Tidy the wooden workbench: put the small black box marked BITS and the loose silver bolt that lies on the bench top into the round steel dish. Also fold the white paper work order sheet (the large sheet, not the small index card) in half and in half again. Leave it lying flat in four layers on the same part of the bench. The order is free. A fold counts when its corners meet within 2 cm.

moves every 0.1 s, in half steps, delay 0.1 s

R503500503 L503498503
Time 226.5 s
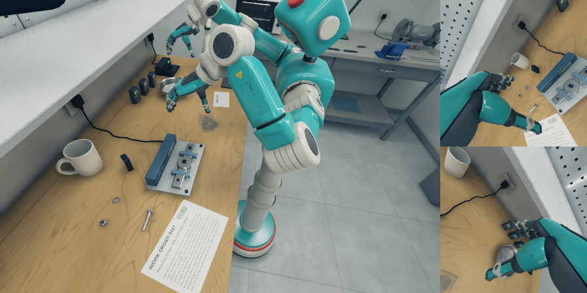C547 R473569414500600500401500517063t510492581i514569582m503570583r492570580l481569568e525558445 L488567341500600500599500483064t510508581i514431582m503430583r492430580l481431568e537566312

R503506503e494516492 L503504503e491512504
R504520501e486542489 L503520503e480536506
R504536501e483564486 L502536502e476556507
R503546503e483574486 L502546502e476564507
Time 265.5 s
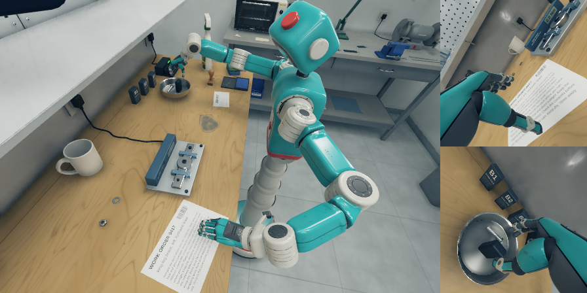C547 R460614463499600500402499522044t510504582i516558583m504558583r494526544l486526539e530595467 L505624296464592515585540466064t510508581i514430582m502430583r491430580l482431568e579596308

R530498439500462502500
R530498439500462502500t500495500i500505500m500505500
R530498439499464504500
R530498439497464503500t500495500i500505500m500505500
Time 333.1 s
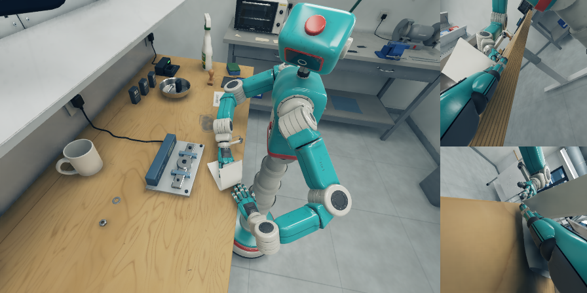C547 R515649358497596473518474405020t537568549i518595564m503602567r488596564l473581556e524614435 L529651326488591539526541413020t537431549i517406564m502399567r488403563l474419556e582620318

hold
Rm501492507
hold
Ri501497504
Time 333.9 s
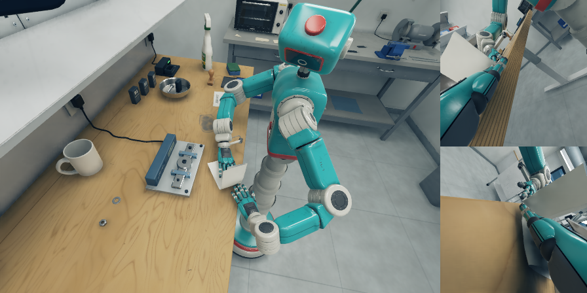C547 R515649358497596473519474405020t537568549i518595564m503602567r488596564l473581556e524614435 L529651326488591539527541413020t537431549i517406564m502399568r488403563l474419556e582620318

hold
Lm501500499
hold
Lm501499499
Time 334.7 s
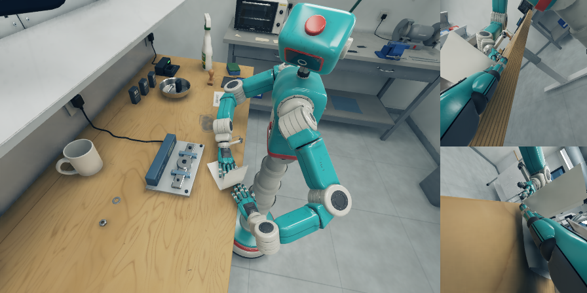C547 R515649358497596473519474405020t537568549i518595564m503602567r488596564l473581556e524614435 L529651326488591539527541413020t537431549i517406564m503399567r488403563l474419556e582620318

hold
hold
hold
L504488492500496500500
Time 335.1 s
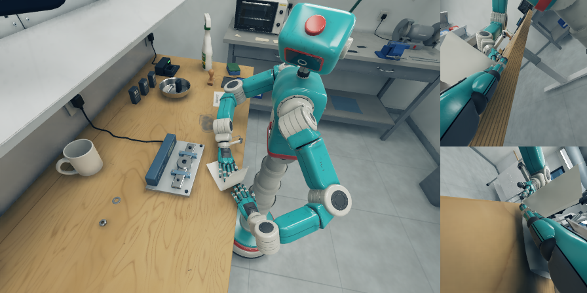C547 R515649358497596473519474405020t537568549i518595564m503601567r488596564l473581556e524614435 L529651326488591539527541413020t537431549i517406564m503399567r488403563l474419556e582620318

Rm500491509 L505476482500492500500
L495464479500488500500e501482487
L486458483500486500500
L481464501500490500500
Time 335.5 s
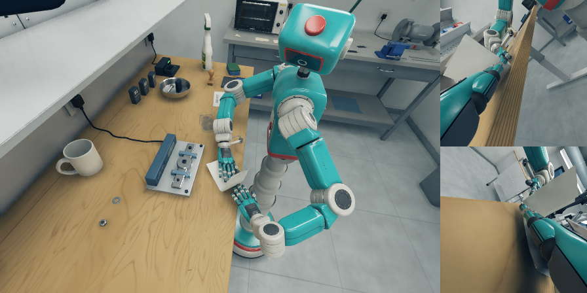C547 R515649358497596473519474405020t537568549i518595564m503601567r488596564l473581556e524615435 L528644322485591538533541415020t537431549i517406564m503399567r488403563l474419556e582618316

L482478520
L484492530
L484502533
L483510531
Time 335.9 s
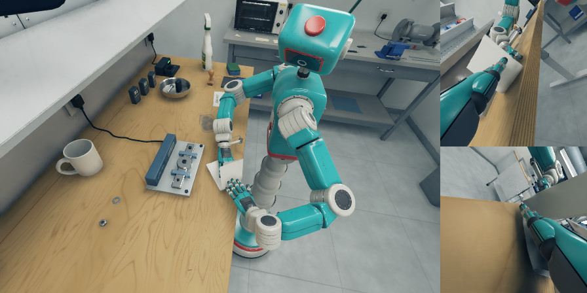C547 R515649358497596473519474405020t537568549i518595564m503601567r488596564l473581556e524615435 L524642327484591538535541416020t537431549i517406564m503398567r488403563l474419556e581618316

L485512527
R503498505 L492508517
R502492511
R497492528m500491507 L502500503
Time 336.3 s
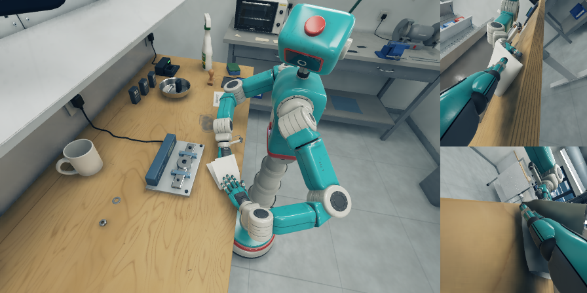C547 R515648358497596473519474405018t537568549i518593566m503600569r488596564l473581556e523614436 L521644330484591538535541416020t537431549i517406564m503398567r488403563l474419556e580619316

R494496548i500499501
R492498559i499502498m500494504
R491498562503502501500i499503497m500496503e505490547
R488498564503508501500m500496503e508488550 L501504504
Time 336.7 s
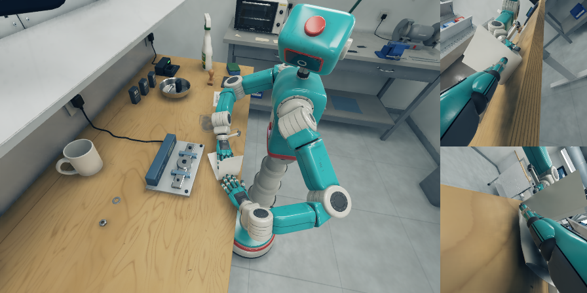C547 R513647369497596474518475405016t537568549i518593566m503597571r488596564l473581556e524613445 L521644330484591538535541416020t537431549i517406564m503398567r488403563l474419556e580619316

R485496566502516499500e513490554 L500508507
R483496567502520499500m500498502e517492556 L498510508
R484494562501518502500 L497510509
R490496538501512502500m501500500 L498510508
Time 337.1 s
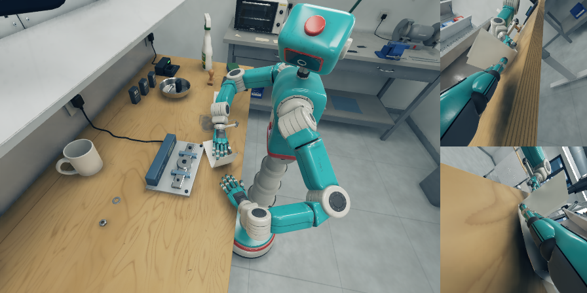C547 R509646382493597475507476403016t537568549i518594564m503595572r488596564l473581556e528611457 L520646332484591538535541416020t537431549i517406564m503398567r488403563l474419556e579620316

R497498514500504500500m500503498 L499510506
Rm500504496
Rm500504497 L501502502
R504498502m500503497
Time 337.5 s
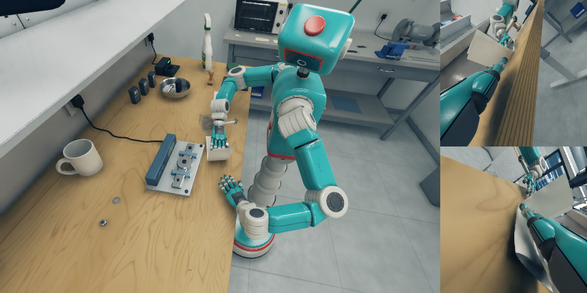C547 R508646384493597475505476403018t537568549i518594564m503599570r488596564l473581556e528611458 L520648332484591538535541416020t537431549i517406564m503398567r488403563l474419556e579621316

hold
Rm500502498
Rm500501499
hold
hold
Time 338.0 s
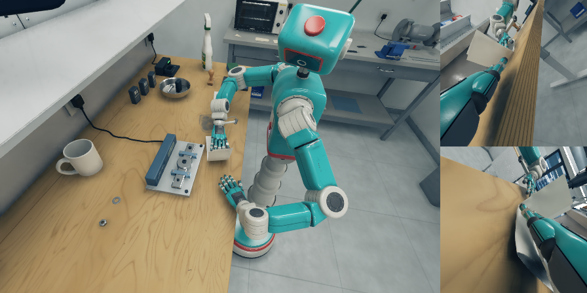C547 R508646384493597475505476403019t537568549i518594564m503601567r488596564l473581556e528611458 L520648332484591538535541416020t537431549i517406564m503398567r488403563l474419556e579621317

hold
R503506501 L485478488500514500500
R503512501 L469458475500526500500
R501514502 L468452464498526501500
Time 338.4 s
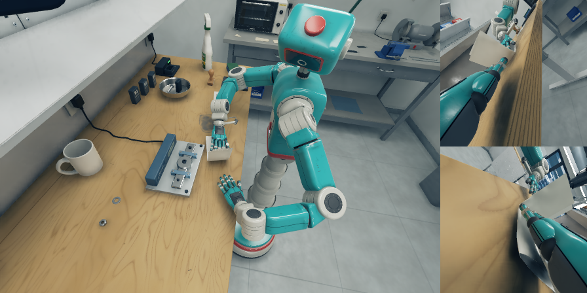C547 R508648384493597475505476403019t537568549i518594564m503601567r488596564l473581556e528612458 L516644330488591539527541413020t537431549i517406564m503398567r488403563l474419556e573619313

R504512499 L484458455498516501500
R514506488 L504466446500500500500
R521502471 L522474439500488500500
R524502457m500498503r501500500 L530478434500482500500
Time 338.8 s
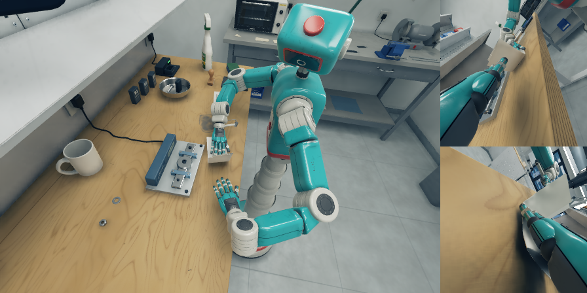C547 R510649381493597475505475403021t537568549i517596562m503603565r488596564l473581556e528613456 L516637318489591539524541412020t537431549i518405564m503398567r488403563l474419556e568614310

R520502448m500497503 L528480438500482500500e508482494
R512502439i501498503m500497504 L517488462500488500500
R506500431i501497503
R504500427i501497504m501496505 L503498501
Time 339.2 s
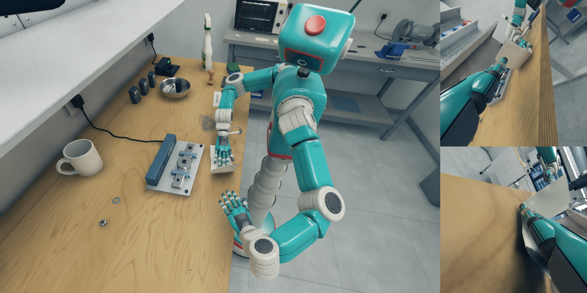C547 R512649368493597475505475403021t537568549i517596562m503603565r489596564l473581556e525614445 L519634309485591538532541415020t537431549i517406564m503398567r488403563l474419556e569612309

R503502430
R504502442i501496504m500496504
R502498457i500497503m500495505
R501484477m500495505
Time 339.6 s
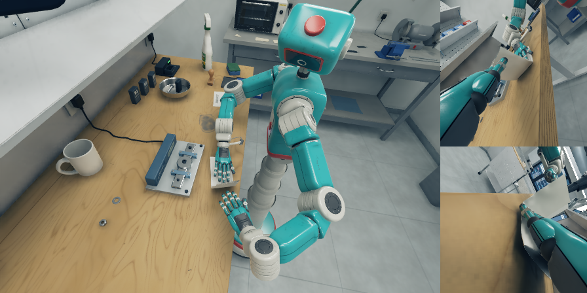C547 R512649356493596474505475403020t537568549i518595563m503602566r489596564l473581556e524615434 L519634309485591538532541415020t537431549i517406564m503398567r488403563l474419556e569612309

R501468494i500497503m500495505
R502456511501504502500i500500501m500499501
R505456525499510503500i500501499m500502498
R508472555498520504500
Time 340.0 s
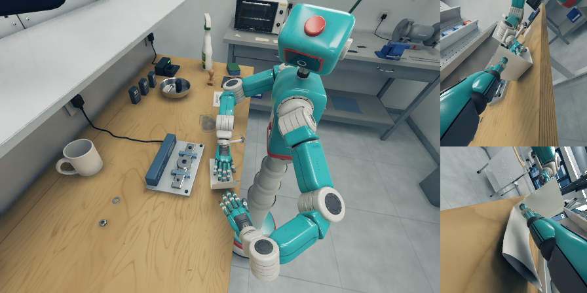C547 R512641357492597475502475403018t537568549i518594565m503599570r489596564l473581556e522611436 L519634309485591538532541415020t537431549i517406564m503398567r488403563l474419556e570612309

R510490583496530508500m500503498
R510500597494536509500i500499500
R511502591496534508500
R508500558498522504500i500502497
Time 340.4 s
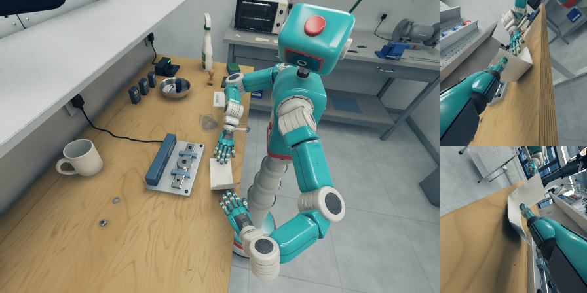C547 R513640373482595475483472405018t537568549i518592567m503602567r489596564l473581556e526614449 L519634310485591538532541415020t537431549i517406564m503398567r488403563l474419556e570612309

R505500521
hold
hold
hold
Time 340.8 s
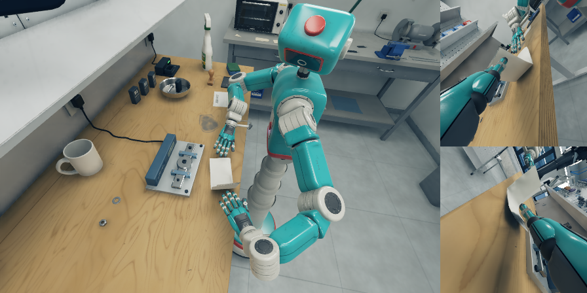C547 R513640377479595476478471407019t537568549i517593567m503601567r489596564l473581556e530617456 L519634309485591538532541415020t537431549i517406564m503398567r488403563l474419556e569612309

hold
hold
hold
L502498503
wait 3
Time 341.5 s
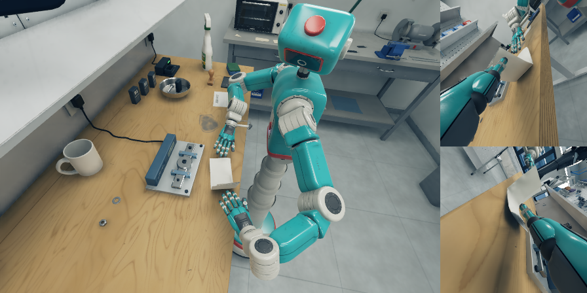C547 R513640378479595476478471407019t537568549i517593567m503601567r489596564l473581556e530616456 L519634310485591538532541415020t537431549i517406564m503398567r488403563l474419556e570612309

R507506493499502498500
R509516484498506497500
R507524486
R505526494 L504498502
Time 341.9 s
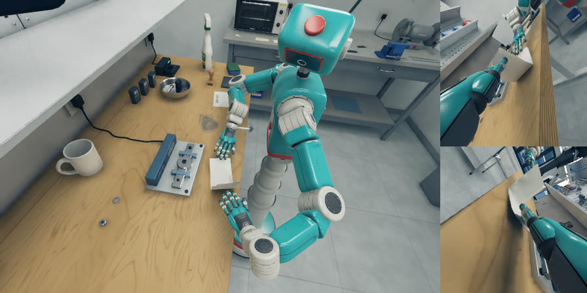C547 R514643375480595475475471408019t537568549i517593567m503601567r489596564l473581556e531620453 L519634310485591538532541415020t537431549i517406564m503398567r488403563l474419556e570612309

R504526499
R504526502 L503498505498498501500
R501522502 L504500509491492504500
R501518502 L506502515483488507500
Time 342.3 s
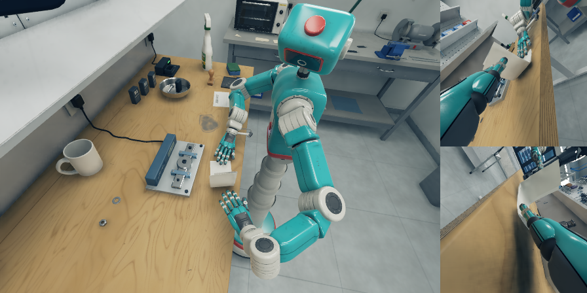C547 R514649375480595475475471408019t537568549i517594565m503601567r489596564l473581556e532622453 L519634310484592535534539414020t537431549i517406564m503398567r488403563l474419556e571613310

Ri500499500 L508502519478484507500
R504506502i501499500 L507500522480484506500
L504500531487490506500
L500498543
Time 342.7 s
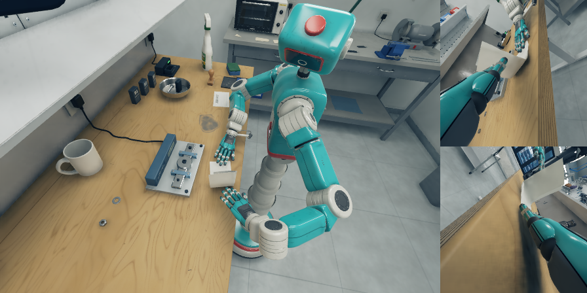C547 R514650375480595474475470408021t537568549i516596562m502603566r489596564l473581556e533623453 L520635315476595521540529413020t537431549i517406564m503398567r488403563l474419556e578616313

Ri502498501m501498502 L498496550500500500500
Ri502498501 L497496553
Ri502497501m501497502 L497502553
Ri503497501 L497510553
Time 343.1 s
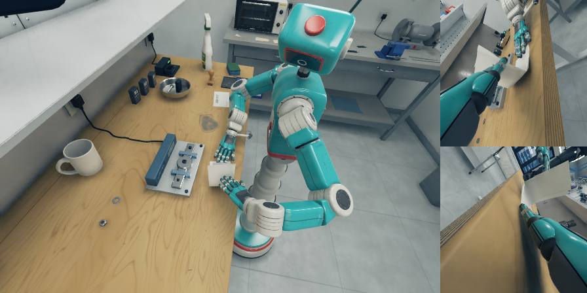C547 R514650375480595474475470408021t537568549i517597561m502603565r489596564l473581556e533623453 L519635325477595521541529413020t537431549i517405564m503398567r488403563l474419556e580618315

Rm501497503 L497518548
Rm501496504 L498524543e506506505
Ri502498503m501496505 L499528534
Ri501497504 L500530529
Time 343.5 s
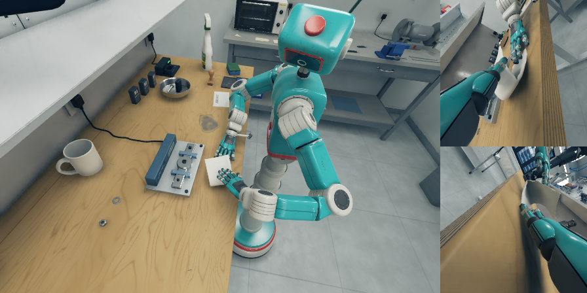C547 R514650375480595475475470408021t537569549i518596560m503603564r489596564l473581556e533623453 L518639333476595521540529413020t537431549i517405564m503398567r488403563l474419556e582619317

L500530522
Ri501497505m501495506 L500530517
Rm501495506 L501526512
Ri501496505m501494507 L503522508
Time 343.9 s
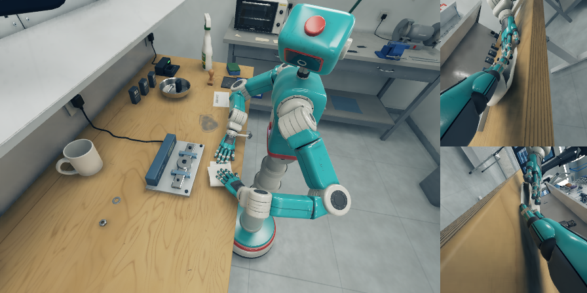C547 R514650375480595474475470408021t537569549i518596561m503603565r489596564l473581556e533623453 L517646337477595521540529413020t537431549i517405564m503398567r488403563l474419556e582622319

Ri500495505 L502520503
Ri500495506m501494507 L501516502
L501510502
Ri500495506m501494507
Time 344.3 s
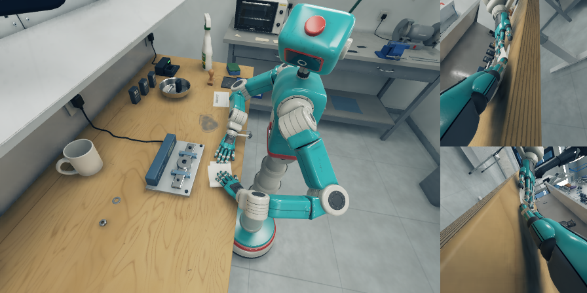C547 R514650375480594474475469408021t537569549i518596562m503602566r489596564l473581556e533623453 L517649338476595521540530413020t537431549i517405563m503398567r488403563l474419556e582623319

Rm501493507 Lm500501501
Ri500494506
hold
R501504502i500494506
L502502503i501502502
Ri500494507m501493507 L503502505m499502502
L503502508
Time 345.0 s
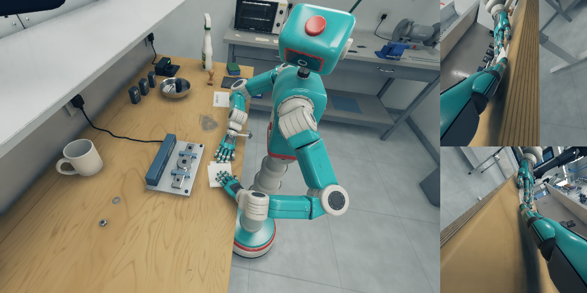C547 R514650375480594474475469408020t537569549i518595563m503602567r489596564l473581556e533623453 L517650338476595522540530414020t537431549i517404563m503398566r488403563l474419556e582623320

L503502512i501502503
Ri499494507 L503502515i501503503
L503502515i502503503m501502503
L505502514
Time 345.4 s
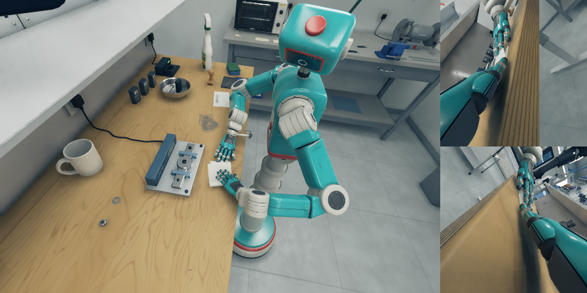C547 R514649375480594473475469408020t537569549i518595564m503601567r489596564l473581556e533623453 L517650340476595522540530414020t537431549i517405563m501398566r488403563l474419556e582624320

L505502511i502503504m502502503
Ri499494506
Ri499494505 L502502503i503504504m503503503
Ri499494505m502493507
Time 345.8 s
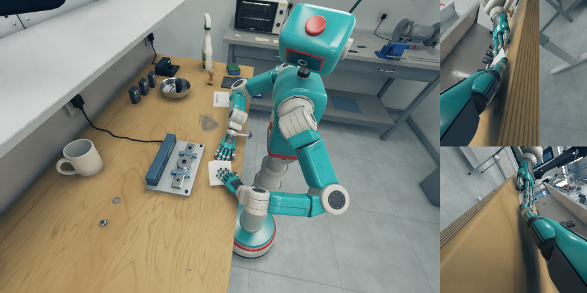C547 R514649375480594473475469408019t537569549i518595564m503601568r489596564l473581556e533623453 L518650341476595522541530414020t537431549i517404563m501398567r488403563l474419556e583624321

Ri499493505 Li503504504m503503503
Rm502494506
R501500502i499494504 Li503504505
R502496506i499495504 Lm503503504
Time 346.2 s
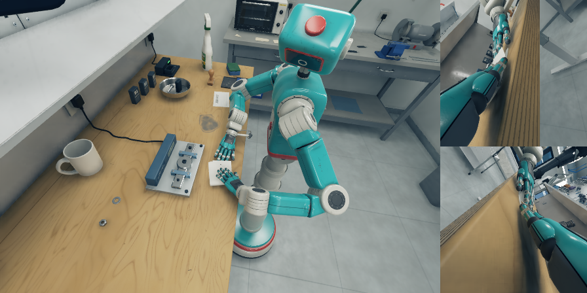C547 R514649375480594474475469408019t537569549i518594564m503601568r489596564l473581556e533623453 L518650341476595522541530414020t537431549i518404563m502398566r488403563l474419556e583624320

R501496516i499494505
R502496528 Li502505506
R501494538i499496504m500496504e503478532 Lm502503503
R503488539m499497503 Li501505505
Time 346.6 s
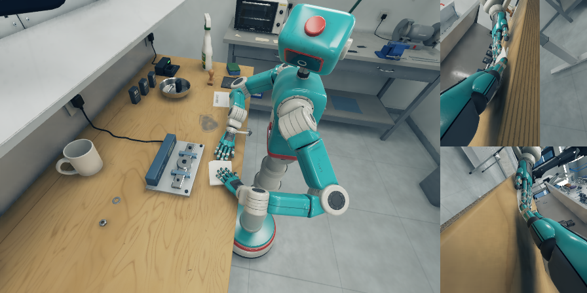C547 R514648379480595475475470408016t537569549i517590567m505598570r489596564l473581556e533621457 L518650341476595522540530414021t537431549i519404563m504398567r488403563l474419556e583624321

R501474523i500499501
R502464499i500503498m499503497 Li501504504m501504504
R500474471i501505497m499505495 Li501504504
R501494456
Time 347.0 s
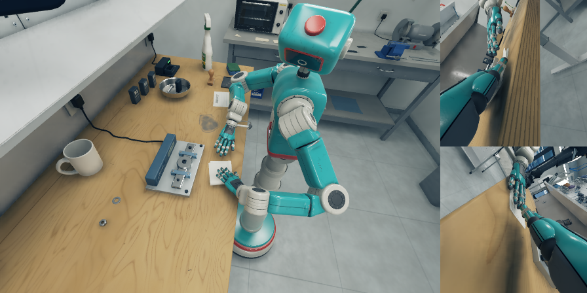C547 R514643380480595475475471408017t537569549i517592567m503599570r489596564l473581556e531617458 L518649341476594522540531414020t537431549i518405564m504399567r488403563l474419556e583624321

R501518466i501503497 Li501504503
R503534486i500501498 Li501504503m500504504
R503536498i500500499 Li501503502
R503528501i500499500 L503502501i500502501
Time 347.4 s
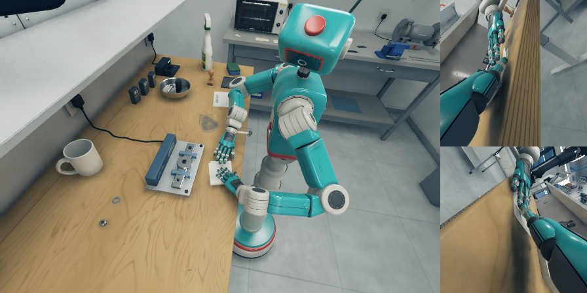C547 R514648375480595475475471408019t537569549i518593566m503601568r489596564l473581556e531621453 L518649341476594522540531414020t537431549i518405564m504399567r488403563l474419556e583624321

R503514501 L503498501i501502500
R501508502i501499500 L503496498i501501499
Ri501499500 L504498481502508496500i501500498
Ri501499501m500498502 L507500464507516493500i500500499m500502502
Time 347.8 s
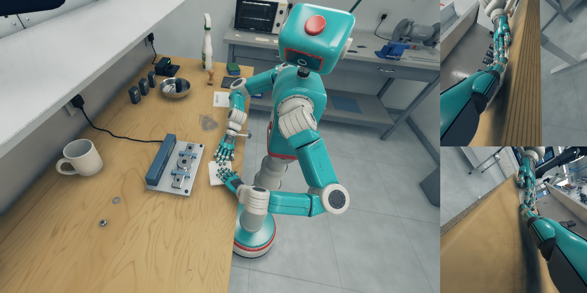C547 R514650375480594474475469408021t537569549i517596562m503603565r489596564l473581556e532622453 L518649340478595523539530413019t537431549i519406563m503400568r488403563l474419556e582623320

R503504501i501498501 L508500458510518493500i499499500
Ri502498501m500497503 L510502457510518493500
Ri502498501 L510502457510520493500
Ri502497501m500496504 L509504460510518493500i500501502m500501502
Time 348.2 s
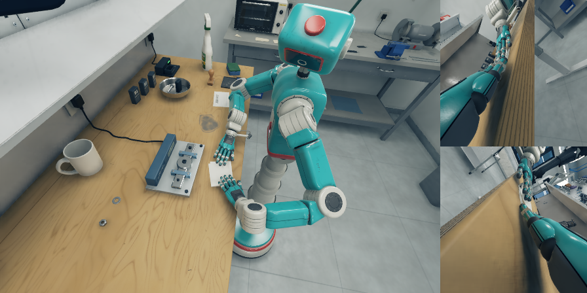C547 R514650375480595474475470408021t537569549i517597562m503603565r489596564l473581556e532622453 L520649331486593533528535411020t537431549i518404562m503400568r488403563l474419556e577621316

Rm500496505 L506508474505512497500m500501502
Ri502497501m500495506 L503512491501504497500
L503510501i500503504m499502502r500502502
Ri501498503m499494507 L503504501i500504505
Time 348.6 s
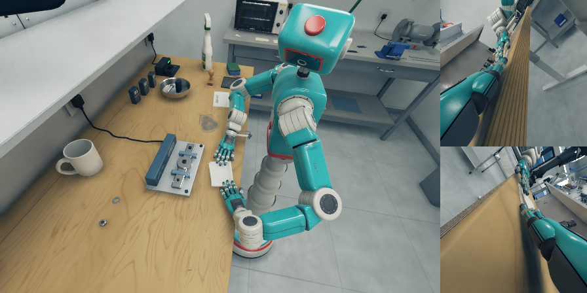C547 R514650375480595474475470408021t537569549i519596560m503603564r489596564l473581556e532622453 L520651328490593536524538411022t537431549i518403561m503396565r488401560l474419556e574621315

Ri500497504 L503488501r500504504
Ri500497505m499493508 L498474501i500505505m499504504r500506506
Rm499492508 L477474501i500504504r500504504
Ri500496505 L456484499i500500499r500501501
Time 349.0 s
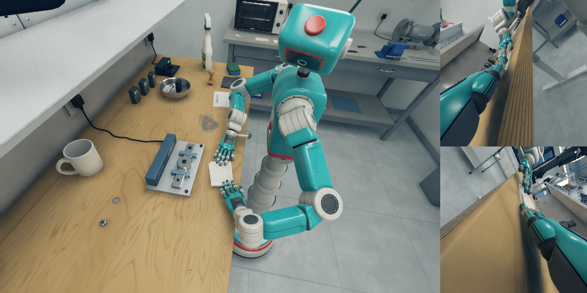C547 R514650375480595474475470408021t537569549i518596561m502603565r489596564l473581556e532622453 L518647327490593536525537410017t537431549i518408566m502402571r488406565l474419556e572620314

Ri500496505m500492508 L456504499i500498498m500498497r500498499e457490486
Ri500496506 L471520500
Ri499495506m500492509 L489524502
L499520503i500499499m500498498
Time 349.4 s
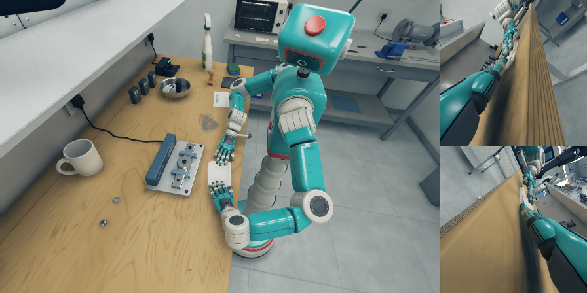C547 R514650375480594474475469408021t537569549i518596562m502602566r489596564l473581556e532622453 L511649327490593536525537411020t537431549i518405564m503398567r488403563l474419556e566619312

Rm501491509 L502514503m499499498
Ri500494506 Li500501501r500503503
Rm502491509 Lm499501501
Ri500494507m502491509 Li499502503r499505506
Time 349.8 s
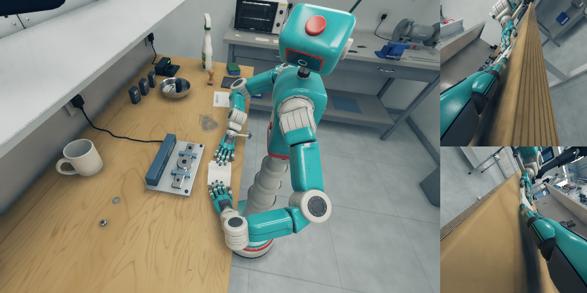C547 R514650375480594474475469408020t537569549i518596562m502602566r489596564l473581556e532622453 L511651327490593537524538411022t537431549i518404562m504396564r489401560l474419556e565619312

Li499503504m498502502r499505506
L503494501m498502502r499506507
Ri499493507m502490509 L503478501i499504504m498503501r499506507
L508470497492498503500m498501500r499506506
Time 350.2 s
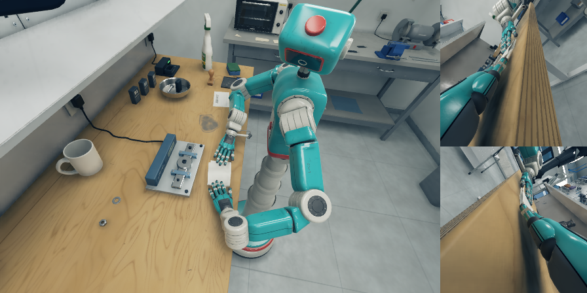C547 R514650375480594474475469408020t537569549i518596563m502602567r489596564l473581556e532622453 L511649327490593536524537411020t537431549i518406564m503398567r488405565l474419556e566619312

Ri499493508m503490509 L522468493482494505500m499500498r499502503
L529480490476492507500i500499499m501500500r500498498
Ri498493507 L529500490477492509500i500498498m501500501r500497497
Ri498494506 L520514494485494506500
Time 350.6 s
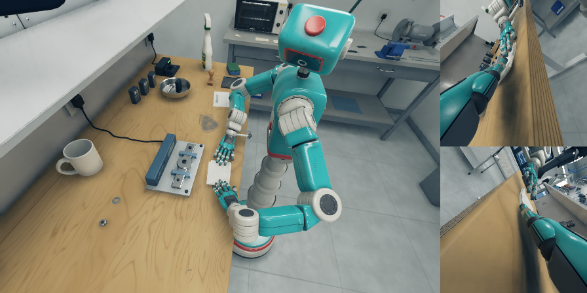C547 R514649375480594473475469408020t537569549i518595563m502601567r489596564l473581556e532622453 L516646325484596522527525407019t537431549i517407565m503399566r488407567l474419556e573618313

Rm503491509 L511522498492498503500r500498497
Ri498494506 L504520502
Li501502502
Ri498494505 L503496501i501503504m501503504
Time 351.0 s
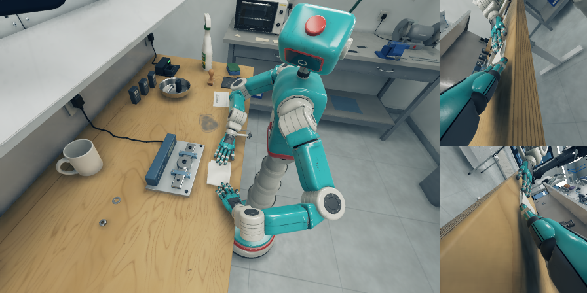C547 R514649375480594473475469408019t537569549i518595564m502601568r489596564l473581556e532622453 L517649324483597519528523407022t537431549i517403560m502396564r488406566l474419556e575619314

Ri498494505m504491508 L503478501i502504505m501504505
Ri498495504 L487470502i502504505m501504505
Ri498496503 L460476505i501502502m500502502e463480481
Ri499496503 L448492506i500499500m500500499
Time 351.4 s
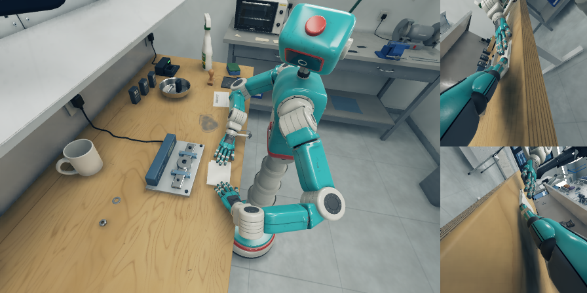C547 R514649375480594473475468408019t537569549i518595564m502601568r489596564l473581556e532622453 L513644324483597519528523407018t537431549i518407565m503400569r488406567l474419556e571617312

Ri499497502 L458512506i499499499m500499499
Ri498498501 L477524506
Ri498499500 L492524503
R504500502i498499499 L501516502
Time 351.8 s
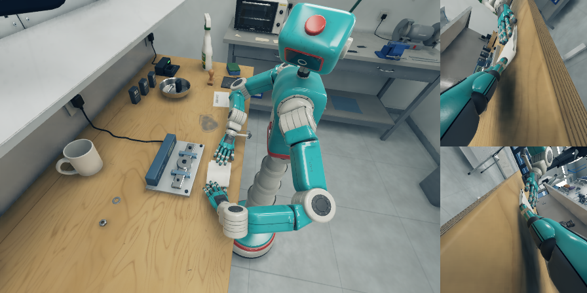C547 R514649375480594473475469408020t537569549i518595563m502601567r489596564l473581556e533622453 L507648325483597519528523407021t537431549i518404563m504397565r488406566l474419556e566616311

R501490502i498500498m504491508 Lm498502502
R501474502i498501497m504492508 Lm498503503
R502458503i500501498 Li499503504m498504504
R505456514i501501499m500500501 Lm498504505r500499498
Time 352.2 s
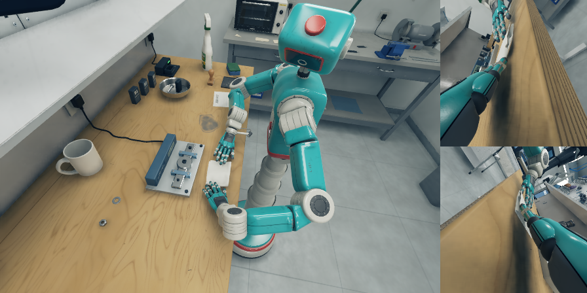C547 R514645375480595475475470408016t537569549i516595564m506594575r489596564l473581556e531620453 L506649325483597519527523407022t537431549i518403561m504397564r488405566l474419556e566617311

R506464534m497506494 L504502502i499504505m498504505
R507472549i501501499m497507493 Lm498505506r500498498
R506478554i501501498 Li500505505
R505484543m499503497 Li500505505m499506507r500497497
